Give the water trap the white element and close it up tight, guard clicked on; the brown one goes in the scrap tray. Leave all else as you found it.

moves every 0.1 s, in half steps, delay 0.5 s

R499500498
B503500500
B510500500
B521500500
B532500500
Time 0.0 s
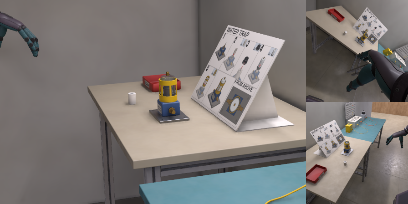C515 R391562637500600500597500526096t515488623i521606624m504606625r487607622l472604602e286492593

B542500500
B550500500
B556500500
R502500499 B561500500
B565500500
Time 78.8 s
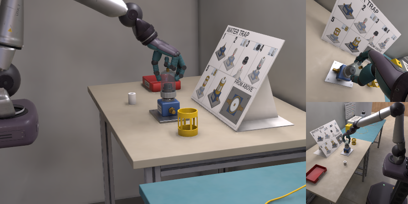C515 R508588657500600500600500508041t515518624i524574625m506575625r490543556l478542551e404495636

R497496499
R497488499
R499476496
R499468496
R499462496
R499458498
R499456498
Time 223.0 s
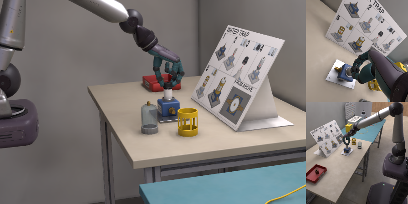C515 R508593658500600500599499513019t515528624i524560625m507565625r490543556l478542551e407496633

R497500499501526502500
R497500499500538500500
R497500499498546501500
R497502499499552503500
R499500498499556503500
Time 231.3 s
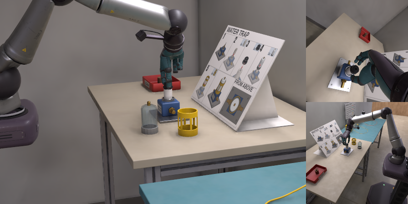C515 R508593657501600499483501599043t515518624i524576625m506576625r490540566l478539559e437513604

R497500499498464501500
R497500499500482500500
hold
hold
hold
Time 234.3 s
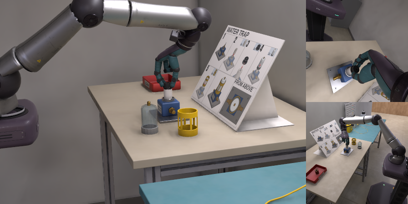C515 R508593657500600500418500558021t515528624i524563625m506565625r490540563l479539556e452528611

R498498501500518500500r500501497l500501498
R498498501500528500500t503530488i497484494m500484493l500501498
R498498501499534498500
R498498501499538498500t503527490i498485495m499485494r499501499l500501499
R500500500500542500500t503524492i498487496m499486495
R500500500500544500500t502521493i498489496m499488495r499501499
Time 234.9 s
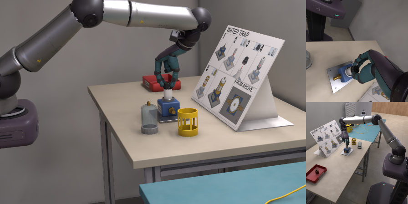C515 R508593657500600500419500558020t515529624i524562625m506565625r491540559l479540553e452528611

R500500500500548500500t503523493i497489496m499487495r500502499
R500500500499550498500t503526491i497487495m499486494
R500500500499554498500t503529489i497485495m499484493
R500500500499556498500t503531488i497484494
R500500500500558500500t503530488i497485494
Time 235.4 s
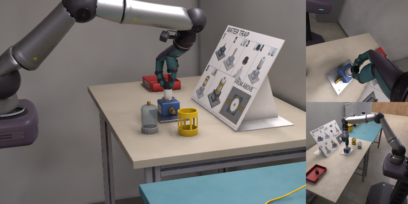C515 R508593657500600500437500577020t514529624i525561625m506565625r490542556l478542551e448524607

R499500498500560500500
R499500498499562498500
R499500498499564498500
R499500498499566498500
R499500498500568500500
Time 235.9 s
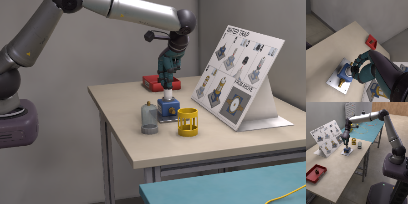C515 R508593657500600500471500596019t515528624i524561625m505565625r490543556l478542551e440516604

R500498496500570500500
R500498496500572500500
R500498496497572499500
R499498496497574499500
R499500496497574499500
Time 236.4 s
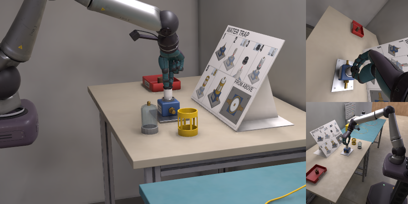C515 R508593657500600500519500598019t515529624i524561625m505565625r490543556l478542551e429507605

R499500496498576501500
R499500496498576501500t502529489m500483492
R499502496500574500500
R498500494500572500500
R496500495500570500500
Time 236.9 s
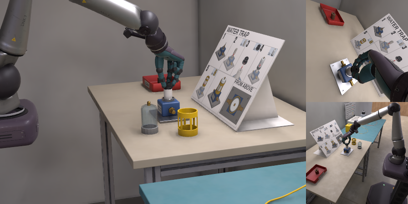C515 R508593657500600500569500573019t515529624i524561625m505565625r490543556l478542551e417499614

R496502495498572501500
R496502495498574501500
R496500495498576501500
R498500494499576503500
R498500494497574503500
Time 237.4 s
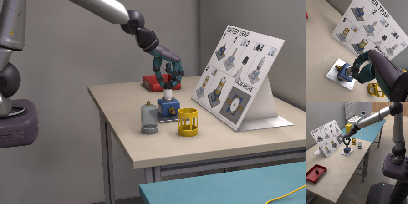C515 R508593657500600501597500523019t515529624i524561625m506565625r490543556l478542551e408496630

R496500495497572503500e511532579
R497500497498570501500
R495500498498570501500
R495500498499568503500
R495500498499566503500
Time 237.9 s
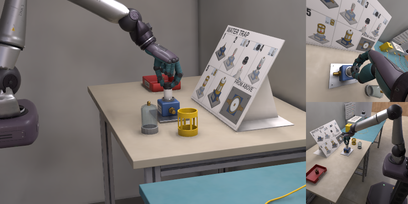C515 R508593657501600501594500467019t514529624i524561625m506565625r490543556l478542551e405498648

R495500498501562502500
R495500498501560502500
R495500498501558502500
R496500500501556502500
R494500500501554502500
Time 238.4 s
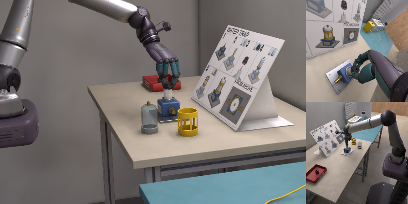C515 R509593657501600500563499423019t514529624i524561625m506565625r490543556l478542551e408505664

R494500500501552502500
R496500500501548504500
R496500500501546504500
R496500500503542503500
R496500500503538501500m500482491
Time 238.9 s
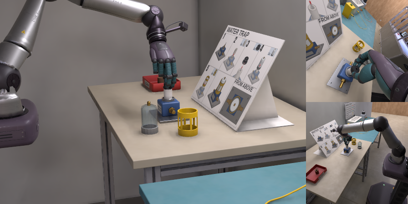C515 R509593657501600499522499402019t514529624i524561625m506565625r490543556l478542551e415514672

R496500500503536501500
R496500501501530502500
R496500501501518502500
hold
hold
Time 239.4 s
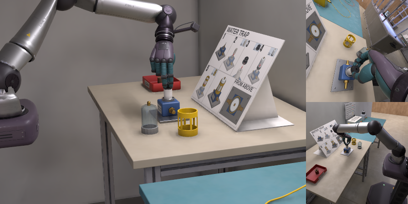C515 R509593657501600499484499401019t514529624i524561625m506565625r490543556l478542551e424522675

R496500501503500501500t504525491i497487495m498484492
Rt501511497i499494498m499493497
Rt500499500i500501500m500501500
Rt500497500i500503500m501503500
Rt500495500i500504500m501505500
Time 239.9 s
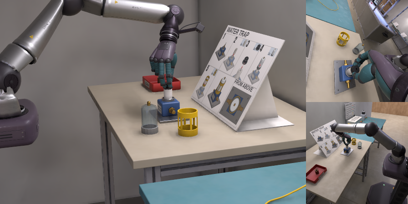C515 R509593657501600499465499406019t513529624i524561625m507565625r490543556l478542551e429525675

Rt501489500i500513500m500512500r500498504l500498502
Rt501491500i500513499m500509500l501498503
Rt501494500i499510500m499504500r500498507l501498506
Rt501499500i499502500r500500504l500499504
Rr500500504
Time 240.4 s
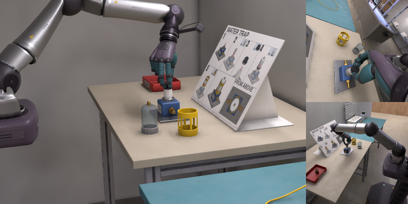C515 R509593657501600499465499406023t513527624i525564626m507567625r490543556l478542551e429525675

Ri500498500l500500502
Ri500499500r500500502
Rr500500502
Rl500500502
Rr500499501
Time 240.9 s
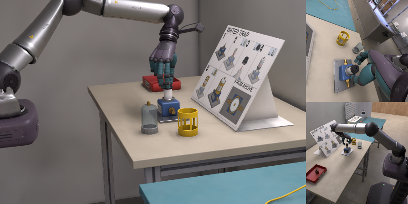C515 R508594657500600500465500406044t514518624i524577625m507576625r490541562l479539556e429525675

Rr500499501
Rl501500500
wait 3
R497498497500480500500
R497498497500460500500
R497498499500442500500
R497498499500434500500
R499498498500426500500
R499498496500420500500
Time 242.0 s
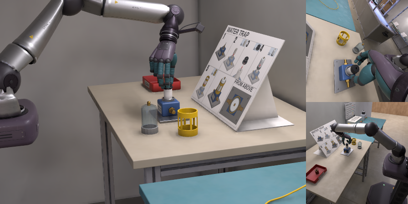C515 R508594657500600500465500406042t515518624i524576625m506575625r490540566l479539559e429525675

R497498497500414500500
R497498497499408498500
R497498499501400497500
R497500499502396499500
R499498496502390499500
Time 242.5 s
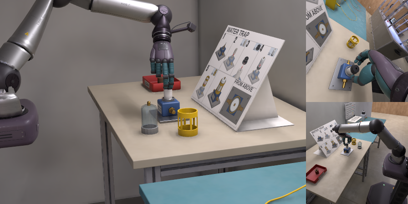C515 R508594657500600500507500400042t515518624i524575625m506575625r490540566l479539559e419517674

R499498496500390500500
R499498496501400497500
R499498496501414497500
R499496496502424499500
R500496496502428499500
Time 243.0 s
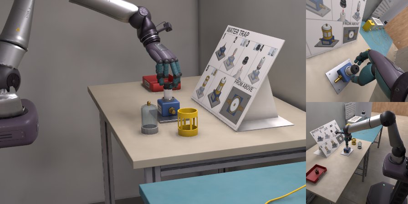C515 R508594657499600500572500431042t515518624i524575625m506575625r490540566l479539559e407504661

R500496496502430499500
R500496496502430499500
R499496498502428499500
R499496498503418501500
R498496501504408500500
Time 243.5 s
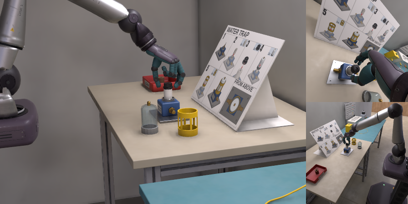C515 R508594657499600499600501498042t515518624i524575625m506575625r490540566l479539559e406496640

R500496500504398500500
R499496498504390500500
R499496498504388500500
R500496496503390503500
R499496496503394503500
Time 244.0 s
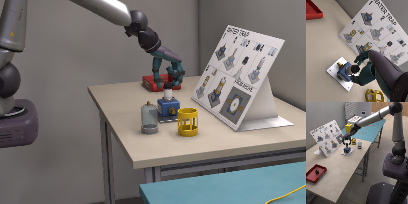C515 R508594657500600498585501553042t515518624i524575625m506575625r490540566l479539559e412497622

R499498496501398504500
R499498496501404502500
R499498498501410502500
R499498498501418502500
R497500499501424502500
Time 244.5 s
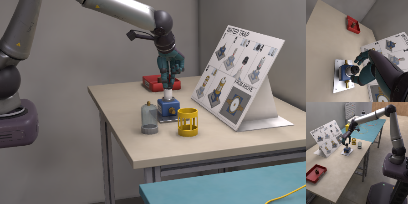C515 R508594657501600499519501598042t515518624i524575625m506575625r490540566l479539559e428507606

R497500497499432503500
R497500499499440503500
R499498498499460503500
hold
R497498499500494500500
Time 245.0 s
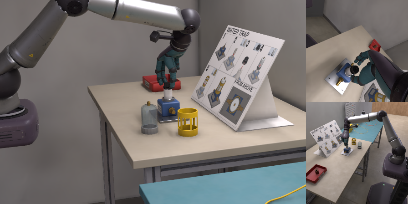C515 R508593657501600500448500585042t515518624i524575625m506575625r490540566l479539559e445521605

R497500499
hold
Rt500503500i500496500m500496500
Rt500505500i500495500m500495500
Ri500495500m500495500
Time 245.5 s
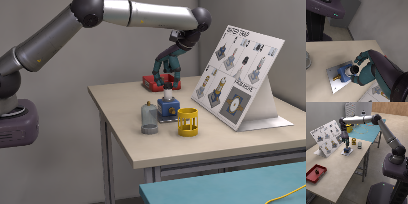C515 R508593657499600500419499558042t515518624i524575625m506575625r490540566l479539559e452528611

Rt500504500i500495500m500495500
Rt500504500i500495500m500495500
Ri500495500m500495500
Rt500504500i500495500m500495500
Rt500504500i500495500m500495500
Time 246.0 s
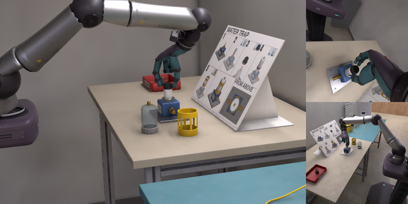C515 R508593657500600500418500558035t515521624i524572625m506572625r490540566l479539559e453528611

Rt500504500i500495500m500495500
Rt500502499i500498499m500498499
Rt501515496i499494498m499493497r500500498l500500499
Rt503526491i498489496m499488494r500500497l500500497
Rt504531489i497486495m499484493
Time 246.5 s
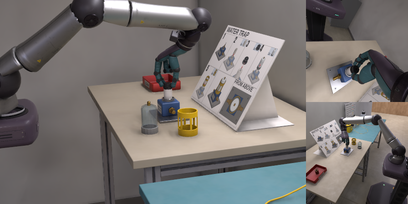C515 R508593657500600500418500558024t515526624i524565626m506565626r490540566l479539559e453528611

Rr500500497
Ri497485495m500483492r500500497l501501498
Rl501501498
Rt503530488r500500497l501501498
Rl500500498
Rr500501497l500500498
R497498499498510501500
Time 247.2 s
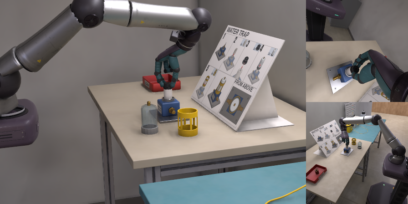C515 R508593657500600500418499558020t515528624i524562625m506564626r490540563l479539557e453528611

R497498499498520501500l500501498
R497498499499530498500r499501498
R497498497499536498500
R497500497499540498500
R499500498500542500500
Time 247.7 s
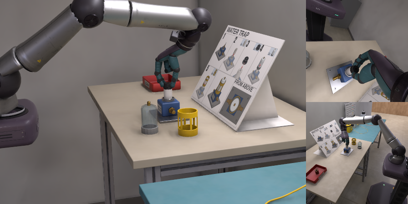C515 R508593657500600501418499558020t515528624i524562625m506564626r491540559l479540553e453528611

R499500498500546500500t507530489i498486495r500502499l500501499
R499500498500548500500
R497498499499552498500
R497498499499554498500
R497498499500556500500
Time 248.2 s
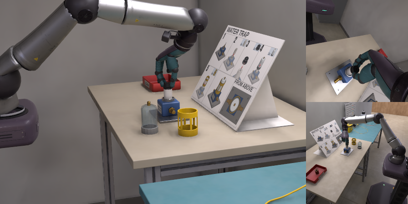C515 R508593657500600500433500574020t512528624i524562625m507565626r490542556l479541552e449525607

R497500499498558501500
R497498499498560501500
R497498499499562498500
R497498499499566498500
R497500499500568500500t507530488m498482491
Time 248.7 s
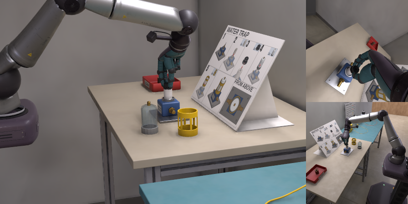C515 R508593657500600500466500594020t513528624i524561625m507565626r490543556l478542551e441517604

R497500499500570500500
R497498499500570500500
R497498499498570501500
R497498499498572501500
R497498499497574499500
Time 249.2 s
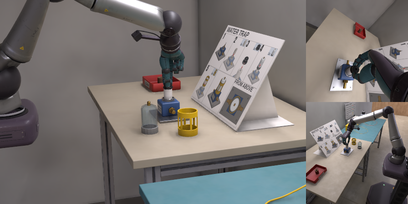C515 R508593657500600500512500599020t514528624i524561625m507565626r490543556l478542551e430508604

R497500499497576499500
R496500500500576500500t502529489i497484494m501483492
R496500500500576500500
R496500500500574500500
R496500500498570501500
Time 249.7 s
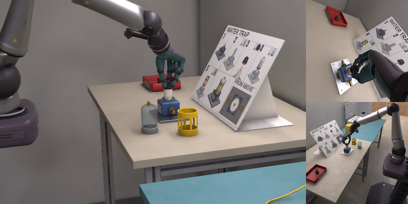C515 R508594657499600500562500578019t516529624i524562625m504564625r490543556l478542551e419500612

R496500500498570501500
R496500501498572501500
R496498501498574501500
R496498501498576501500
R497498499498574501500
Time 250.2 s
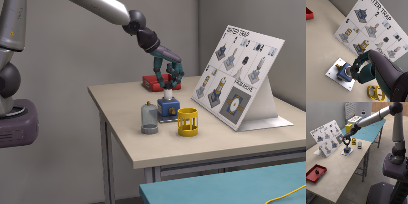C515 R508594657500600501595500530019t516529624i525562625m506564625r490543556l478542551e409496627

R497498499498574501500
R498498501498572501500
R498498501498570501500
R498498501500568500500
R498498501500566500500
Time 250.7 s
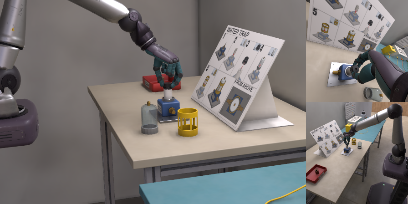C515 R508593657500600501597500475019t515529624i525562625m506564626r490543556l478542551e405497646

R498498501501564502500
R498498501501562502500
R498498501501560502500
R498498501500556500500
R498498501502554499500
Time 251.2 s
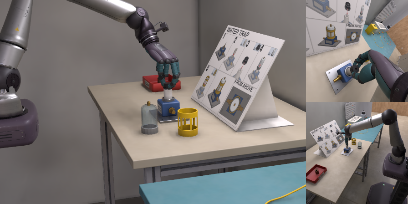C515 R508594657500600500569499427019t515529624i525562625m506564626r490543556l478542551e407504661

R498500501502552499500
R498500501503550501500
R498500501501546502500
R500500500503542501500
R500500500502540499500
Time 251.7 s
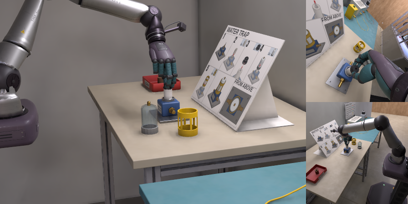C515 R508594657500600499527499404019t515529624i525562625m506564626r490543556l478542551e415513671

R500500500502538499500
R500500500502536499500
R498500501503526501500
hold
hold
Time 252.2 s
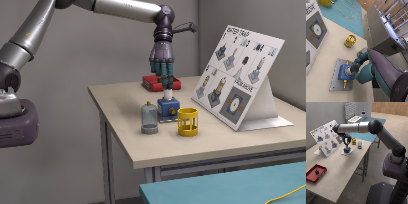C515 R508594657500600499489499401019t515529624i525562625m506565626r490543556l478542551e423520674

R498498501502500499500
hold
Rt503527490
Rt501513497i498493498m500491497
Rt500499500i500501500m500501500
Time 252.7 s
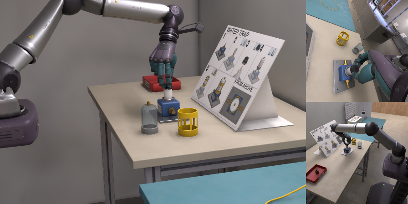C515 R508594657500600499465499406019t515529624i525562625m506564626r490543556l478542551e429525674

Rt500498500i500502500m500503500
Rt500496500i500504500m500505500
Rt500489500i500511500m500511500r500498502l500499502
R499500498t500490500i500512499m500509499r500499504l500499503
Rt500494500i499510499m500506499r500498507l501498506
Ri499503499l500499503
Ri499499500r500499503
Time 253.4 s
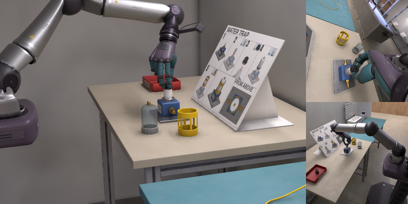C515 R508593657500600499465499406023t515528624i525565626m506566626r490543556l478542551e429525674

Rr500500502l500500502
Rr500500502
Rm500499500
Rr500500502l500500502
hold
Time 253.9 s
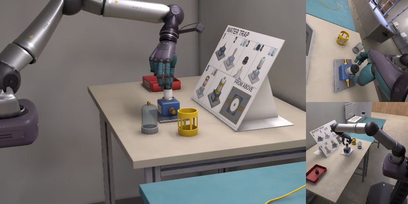C515 R508594658500600500465500406044t515518624i524578625m506576625r490541562l478540556e429525674

hold
Rr500499501l501499501
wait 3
R497498497500482500500
R497498497500462500500
R497498499500442500500
R499498498500434500500
R499498496500426500500
R499498496500420500500
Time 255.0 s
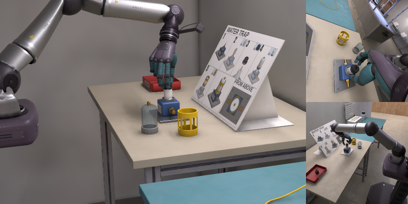C515 R508594657500600500465500406042t515518624i524576625m506575625r490540566l479539560e429525674

R497498497500412500500
R497498499501406497500
R497500499501400497500
R497500499502396499500
R497500499500392500500
